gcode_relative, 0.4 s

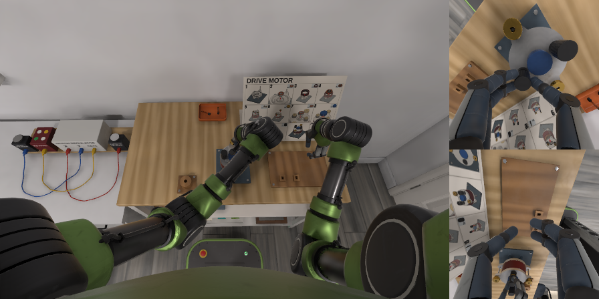R 477 -324 1041, 0 0 -100, -98 -22 0, 20, tips 0 -19 145, 12 18 147, -12 18 146. L 489 -74 994, 1 0 -100, 70 72 1, 18, tips 0 18 145, 12 -17 146, -12 -18 146. Base. Head 0 62. Camera 98 -2 1755, 47 0 -88, 0 -100 0

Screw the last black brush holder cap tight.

T1 G91 G1 X0.0 Y0.0 Z0.0 A0.0 B0.0 C0.0 S20.0
T2 G91 G1 X0.1 Y-0.2 Z0.8 A0.1 B0.2 C-16.8 S3.0
T2 M100 (thumb) 0.0 -0.9 -1.0
T2 M100 (index) 0.0 1.3 -0.2
T2 M100 (middle) 0.0 1.3 -0.3
